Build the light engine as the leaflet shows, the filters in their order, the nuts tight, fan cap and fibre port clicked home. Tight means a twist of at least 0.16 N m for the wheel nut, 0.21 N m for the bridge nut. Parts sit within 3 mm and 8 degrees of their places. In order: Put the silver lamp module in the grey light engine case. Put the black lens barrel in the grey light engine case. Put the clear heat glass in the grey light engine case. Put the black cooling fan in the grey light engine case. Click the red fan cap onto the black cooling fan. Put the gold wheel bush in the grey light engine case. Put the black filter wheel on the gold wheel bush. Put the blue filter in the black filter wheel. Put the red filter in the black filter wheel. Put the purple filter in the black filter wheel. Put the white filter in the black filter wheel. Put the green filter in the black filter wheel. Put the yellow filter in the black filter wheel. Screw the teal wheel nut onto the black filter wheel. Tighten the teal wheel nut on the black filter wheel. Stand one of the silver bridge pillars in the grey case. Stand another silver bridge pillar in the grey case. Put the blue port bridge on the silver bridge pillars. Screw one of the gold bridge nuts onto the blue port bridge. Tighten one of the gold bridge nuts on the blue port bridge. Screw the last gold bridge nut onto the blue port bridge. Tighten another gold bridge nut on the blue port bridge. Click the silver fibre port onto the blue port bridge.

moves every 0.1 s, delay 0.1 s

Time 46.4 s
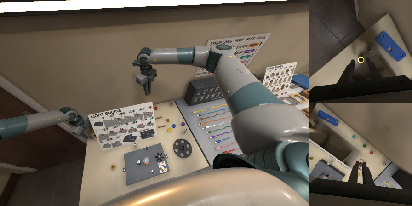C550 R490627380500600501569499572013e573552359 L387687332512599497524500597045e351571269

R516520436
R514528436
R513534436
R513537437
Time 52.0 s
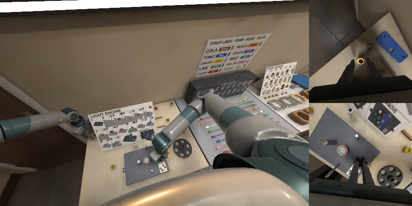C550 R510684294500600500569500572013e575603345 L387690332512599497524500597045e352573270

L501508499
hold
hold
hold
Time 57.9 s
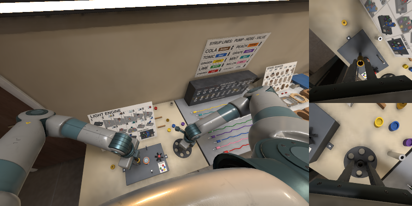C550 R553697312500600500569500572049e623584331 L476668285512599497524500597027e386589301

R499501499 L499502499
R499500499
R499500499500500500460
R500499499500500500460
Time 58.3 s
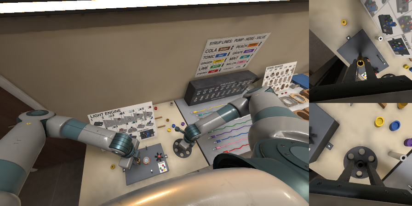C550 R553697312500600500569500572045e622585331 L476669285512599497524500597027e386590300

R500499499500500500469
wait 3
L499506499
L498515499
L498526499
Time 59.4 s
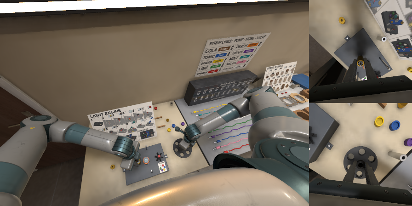C550 R553697312500600500569500572031e622585331 L476679285513599497524500597027e385596297

R489455503 L499510499501500500514
R481448508 L499504499501500500508
R471447512 L499500498
R460450516e469479530 L499492498
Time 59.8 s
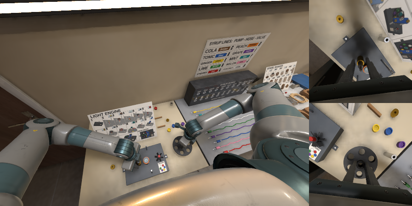C550 R551685313500600500569500572031e623579332 L476684285512599498524499597035e386598296

R451455517500501500500e458482535 L498482499
R443461509e444489538 L491471502500500501500
R438467497 L481465505
R437473484 L464469509500500503500
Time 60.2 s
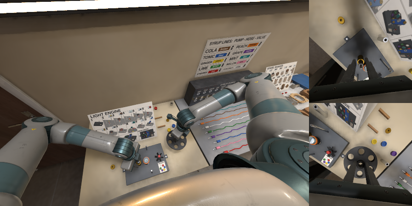C550 R537670319500600500570500572031e612573342 L475679285512599498524499597035e385596297

R438478474500501500500 L449477512501500504500
R439483466 L437484515501500504500e451459475
R440486460 L432488516501500504500e449458469
R441488458 L430489517501500505500e450459465
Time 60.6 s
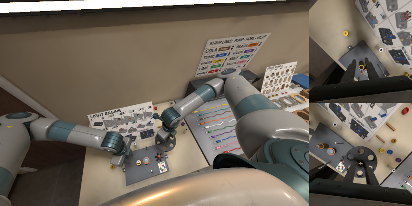C550 R519663314500600500570500571031e588576352 L464672288509600498524499597035e374584293

R441489457 L431491517501500505500e455462463
R442489458 L433491518501500505500e460464463
R442490458500501501500 L438493516501500504500e466469464
R445495460 L450494513501500504500
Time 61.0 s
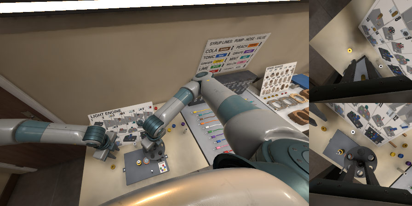C550 R498659299501600500571500571031e561583355 L440668295504600500524500597035e359572282

R449502463 L464495508
R460515470 L480496504
R472526478
R484531486
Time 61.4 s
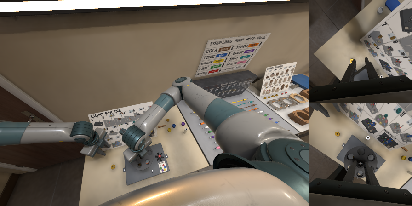C550 R482659288501600500571499570031e537588351 L426666298501600500524499597035e353565273

R493527493
R498518497
hold
hold
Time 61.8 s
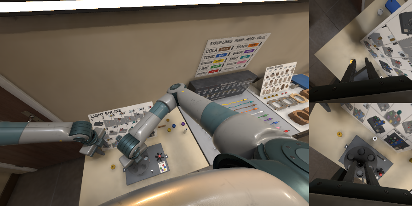C550 R477669284500600500571500570031e533595347 L426666298501600500524500597035e352565273

hold
hold
hold
hold
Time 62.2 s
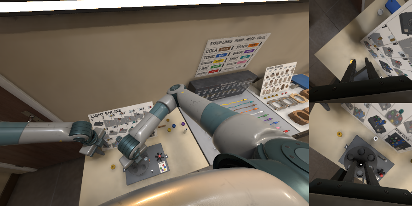C550 R477670284500600500571500570031e533595347 L425666298501600500524500597035e352565273

R502499500
R503499500 L503499500
R503499500 L504499500
hold
hold
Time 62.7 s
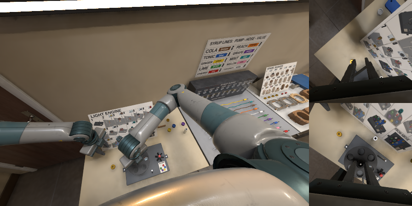C550 R478670285500600500571500570031e534595347 L426666299501600500524500597035e352565273

hold
hold
R502499499500504500500
R502500499500507500500
R503502499500508500500
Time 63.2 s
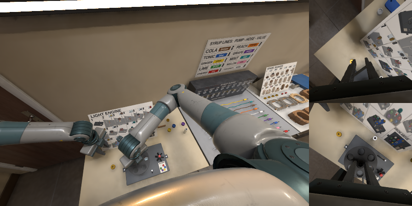C550 R478670285500600500572500569031e534595347 L426666299501600500524500597035e353565274

R502505499
R502506499
R501506499
R501505500
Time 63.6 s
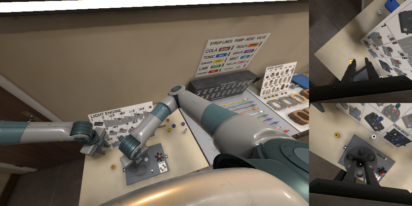C550 R478671284500600500576500565031e535597346 L426666299501600500524500597035e353565274

hold
hold
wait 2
R500502500
R500506500
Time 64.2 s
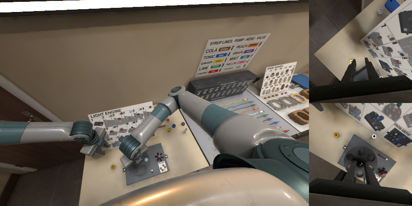C550 R478672284500600500576500565031e535598346 L426666299501600500524500597035e353565274

R501509500
R501509500
R501507500
R501504500501500500514
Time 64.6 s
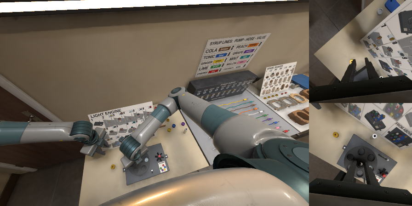C550 R478675284500600500576500565031e536599346 L426666299501600500524500597035e353565274

R502502500501500500507
hold
R502500499500500500500
R501498498
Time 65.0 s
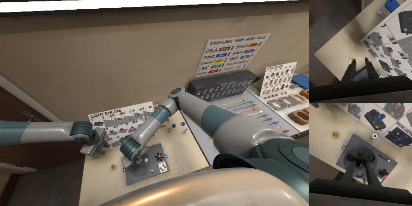C550 R478676285500600500576500564038e536600345 L426666299501600500524500597035e353565274

R501490499
R502481500
R507469503500503500500
R515462507500505500500
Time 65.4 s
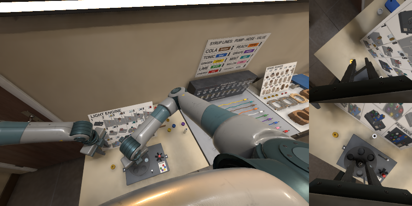C550 R478675285500600500576500564038e535599346 L426666299501600500524500597035e353565274

R529469516500510500500
R543482524500515500500
R554497529500519500500
R560507532500521500504
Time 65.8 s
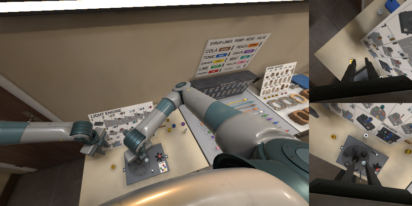C550 R485664289500600500582500557038e543593350 L426666299501600500524500597035e353565274

R562514533500522500500
R561517535500522500500
R559518537500523500500
R557518541500523499500
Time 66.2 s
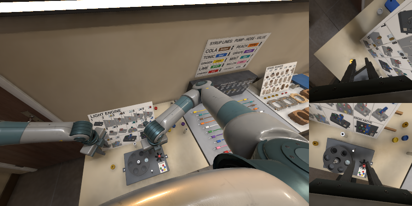C550 R504668300500600500593500536042e570592351 L426666299501600500524500597035e352565273

R553519546500523499500
R550519550501523500506
R546518555501524500500e562480480
R542517559501523500500
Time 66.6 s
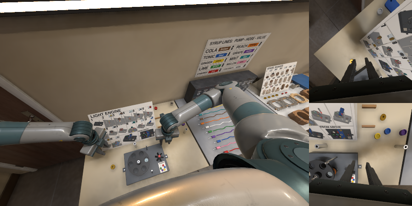C550 R519673312500600499599500514042e597588345 L426666299501600500524500597035e352565274

R538516564501523500500
R534516566500523500500
R531517566500523500500
R529517563501522500500
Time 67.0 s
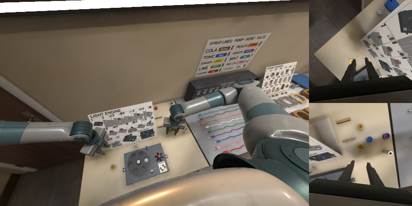C550 R533680334500600499599500485048e612583340 L426666299500600500524500597035e352565274

R525519554501519500500
R520519543501515500500
R512521527
R506521514501505500500
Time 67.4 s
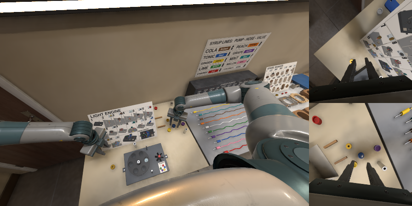C550 R541686353500600499593499464048e616582337 L426666299500600500524500597035e352565273

R502515505
hold
hold
hold
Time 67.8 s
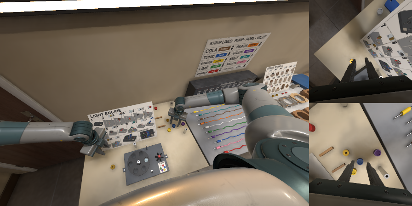C550 R543692356500600499592500460048e615584337 L426666299500600500524500597035e352565273

hold
hold
hold
R499499499
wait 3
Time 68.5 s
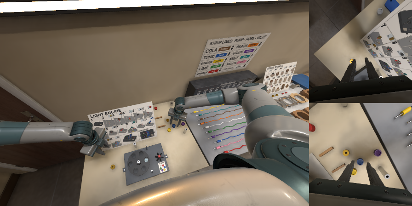C550 R542692356500600500592500460048e615584337 L426666299500600500524500597035e352565273

R499505499
R499511500e493504503
R500516500
R500516500
R500513500
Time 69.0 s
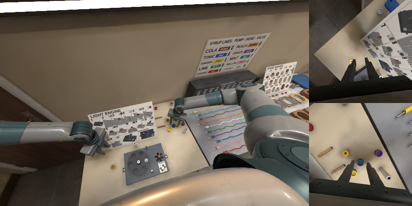C550 R542695357500600500591500460048e614585337 L426666299500600500524500597035e352565273

R499508499
hold
hold
hold
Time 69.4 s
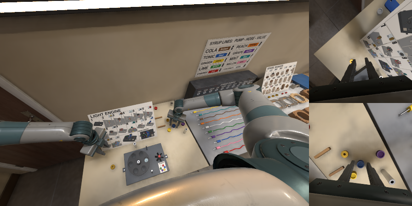C550 R542698357500600500592500460048e612587337 L426666299500600500524500597035e352565273

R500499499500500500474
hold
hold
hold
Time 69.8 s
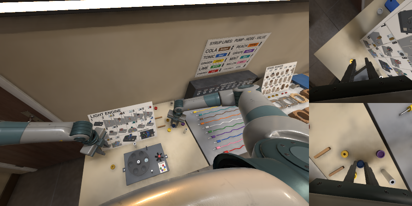C550 R542698357500600499592500460028e612587337 L426666299500600500524500597035e352565273

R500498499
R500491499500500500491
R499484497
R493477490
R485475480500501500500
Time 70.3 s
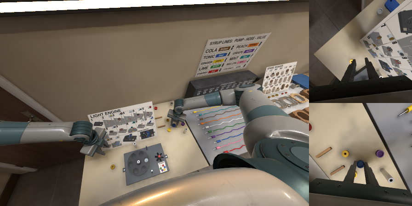C550 R542696356500600500591500460029e613586337 L426666299500600500524500597035e352565273

R475475468500502500500
R467476458500503500500
R461477451500504500500
R459476448500504500500
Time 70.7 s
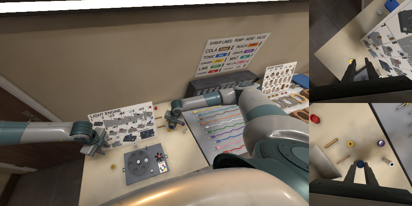C550 R535689349500600500591500458028e612585338 L426666299500600500524500597035e352565273

R458476446500504500500e466512513
R458476446500504500500
R458478446500504500500
R459479446499504500500
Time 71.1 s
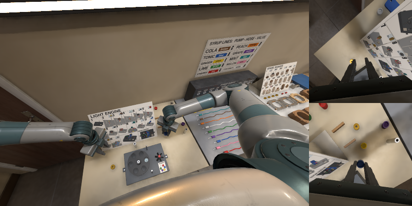C550 R520681330500600500588500453028e603590342 L426666299500600500524500597035e352565274

R459482446499504500500
R459484445500504500500
R458486445500504500500
R457486445500504500500
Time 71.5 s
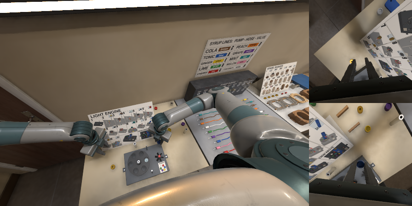C550 R507675313500600500586500449028e587597345 L426666299500600500524500597035e352565274

R458487445500504500500
R461488447500503500500
R468491454500503500500
R475495464
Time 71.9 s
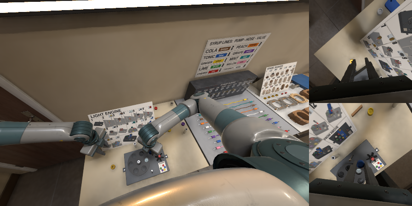C550 R494671296501600500584500446028e566606344 L426667299501600500524500597035e352565274

R485503477
R492510488
R498510495
hold
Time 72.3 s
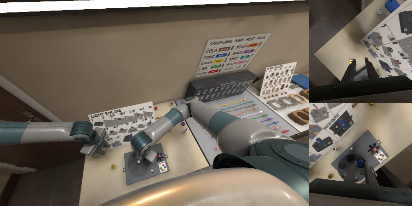C550 R489672289501600500583499445028e555612341 L426667299501600500524500597035e353565274

hold
hold
hold
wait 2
R502500500
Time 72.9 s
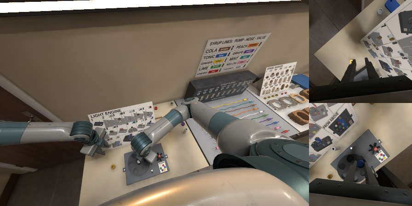C550 R489673288500600500583500445028e555612340 L426667299501600500524500597035e353565274

hold
hold
R502499499
hold
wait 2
